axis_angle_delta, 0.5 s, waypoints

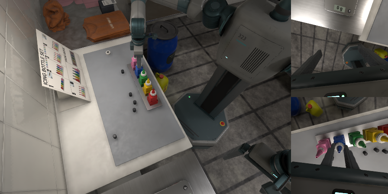R 396 -436 131, 0 1 -100, 68 73 0, 31. L 550 262 297, 0 0 -100, 0 -100 0, 128. Base. Camera 826 55 876, -35 -35 -87, -73 69 2

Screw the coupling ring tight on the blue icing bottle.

right position: 0.0 0.0 0.0; rotation: 0.00 0.00 -1.00 50.2; gripper: 2.3
left position: 0.0 0.0 0.0; rotation: -0.59 -0.81 -0.02 0.1
base: 0.0 0.0 0.0
